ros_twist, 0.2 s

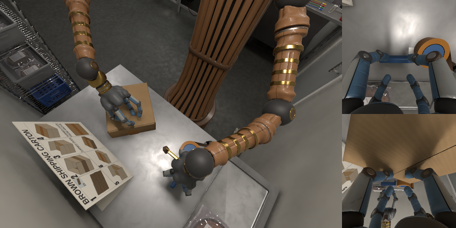R 712 -77 1005, -2 61 -79, -73 53 43, 50, tips 0 -34 178, 35 0 179, 0 36 179, -36 0 178. L 780 267 981, 0 0 -100, -75 -66 0, 76, tips 0 46 179, 49 0 179, 0 -49 179, -47 0 179. Base. Camera 904 208 1700, -41 -18 -89, -56 82 9

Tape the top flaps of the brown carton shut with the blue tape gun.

right_twist: {linear: {x: 0.000, y: 0.000, z: 0.000}, angular: {x: 0.00, y: 0.00, z: 0.00}}
right_gripper: {position: 0.067}
right_thumb: {thumb_x: 0.000, thumb_y: 0.000, thumb_z: 0.000}
right_index: {index_x: 0.000, index_y: 0.000, index_z: 0.000}
right_middle: {middle_x: 0.000, middle_y: 0.000, middle_z: 0.000}
right_ring: {ring_x: 0.000, ring_y: 0.000, ring_z: 0.000}
left_twist: {linear: {x: -0.001, y: -0.004, z: -0.115}, angular: {x: 0.00, y: 0.00, z: 0.00}}
left_gripper: {position: 0.067}
left_thumb: {thumb_x: 0.000, thumb_y: 0.001, thumb_z: 0.000}
left_index: {index_x: -0.001, index_y: 0.000, index_z: 0.005}
left_middle: {middle_x: 0.000, middle_y: 0.005, middle_z: 0.000}
left_ring: {ring_x: 0.001, ring_y: 0.000, ring_z: 0.000}
cmd_vel: {linear: {x: 0.000, y: 0.000}, angular: {z: 0.00}}
